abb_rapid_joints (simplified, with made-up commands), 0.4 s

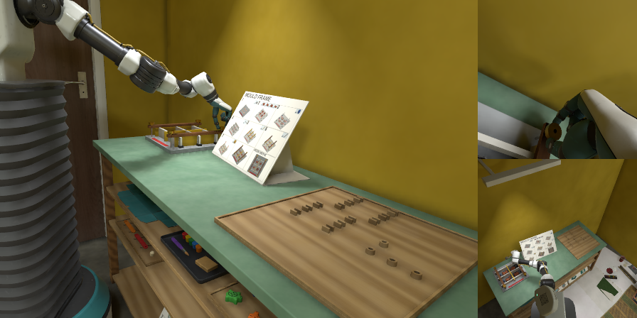R joints 5 55 69 24 -60 59, 390 -711 877, 0 0 -100, 41 -91 0, 10, tips 15 30 124, 17 65 125, 7 44 68, -9 40 60, -21 40 54. Torso joints 395. Base. Camera -1048 -720 1126, 96 -5 -27, -4 -100 5
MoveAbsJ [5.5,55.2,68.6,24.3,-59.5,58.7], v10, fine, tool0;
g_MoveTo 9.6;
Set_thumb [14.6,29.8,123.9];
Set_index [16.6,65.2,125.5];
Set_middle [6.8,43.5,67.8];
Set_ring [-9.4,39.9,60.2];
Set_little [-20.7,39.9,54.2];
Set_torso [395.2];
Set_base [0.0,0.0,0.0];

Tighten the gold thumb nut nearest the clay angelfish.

MoveAbsJ [28.3,43.0,49.2,0.6,-79.6,83.6], v300, fine, tool0;
g_MoveTo 0.0;
Set_thumb [18.5,58.8,111.9];
Set_index [20.7,35.5,112.4];
Set_middle [6.8,43.6,63.4];
Set_ring [-9.5,40.9,56.7];
Set_little [-21.1,41.0,51.1];
